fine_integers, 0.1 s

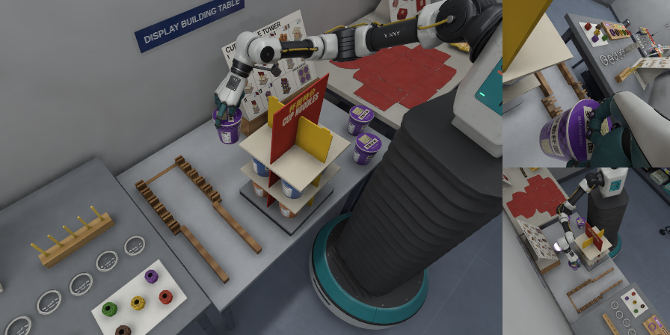R 485 -487 278, 11 -15 -98, 80 60 0, 45, tips 16 13 125, 19 34 74, 4 113 124, -10 40 66, -21 39 59. Base. Camera 756 202 975, -27 -53 -80, -89 45 0
48474,-48694,27838,13387,26607,-1249,4512,1647,1328,12516,1938,3414,7444,356,11266,12405,-974,4036,6597,-2102,3860,5905,0,0,0

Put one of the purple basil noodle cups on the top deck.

48715,-46946,31066,11241,27533,-1044,3028,1590,3165,12318,1936,3421,7444,448,9635,12718,-983,4043,6517,-2059,3863,5903,11,-14,1
